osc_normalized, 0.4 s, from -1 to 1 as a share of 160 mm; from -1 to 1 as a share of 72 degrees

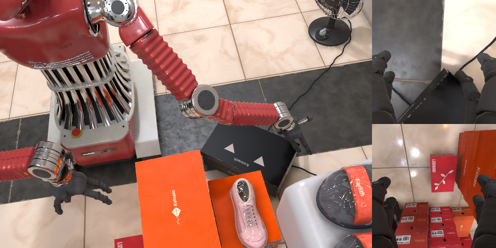R 584 38 442, 7 5 -100, -2 100 5, 126, tips 18 -74 147, 18 74 147, -18 74 147, -18 -74 147. L 330 803 135, -5 46 -89, 100 3 -4, 126, tips 18 74 147, 18 -73 147, -18 -74 147, -18 47 153. Camera 1010 386 1432, -54 -1 -84, 13 99 -10

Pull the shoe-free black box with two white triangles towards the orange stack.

[0.018, 0.023, -0.079, 0.048, -0.080, 0.023, -1.00, 0.000, 0.000, 0.000, 0.000, 0.000, 0.000, 0.000, 0.000, 0.000, 0.000, 0.000, 0.000, 0.050, -0.051, 0.511, -0.053, -0.006, 0.002, -1.00, 0.000, 0.000, 0.000, 0.000, 0.000, 0.000, 0.000, 0.000, 0.000, 0.000, 0.183, -0.026]
